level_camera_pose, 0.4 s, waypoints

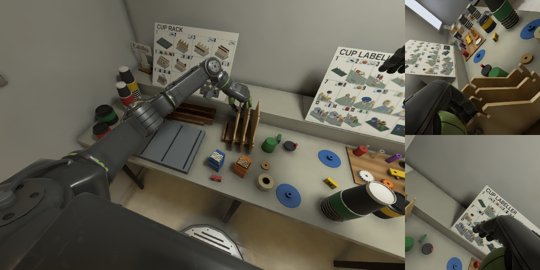R 381 174 266, 0 100 0, 34 0 94, 96, tips 15 -12 123, 21 106 124, 4 106 125, -13 107 122, -28 104 102. L 159 464 497, 21 97 12, -93 16 34, 11, tips 15 -34 124, 21 -60 125, 4 -60 125, -13 -61 121, -28 -64 110. Base. Head 20 52. Camera 606, 0 79 61, 100 0 0
R595543317500600500534500594096t500500500i500500500m500500500r500500500l500500500 L540616374521597512407516534011t500500500i500500500m500500500r500500500l500500500 B500500500 E500500

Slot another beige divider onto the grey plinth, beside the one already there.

L540618374521597512408516535012t500501501 E495499
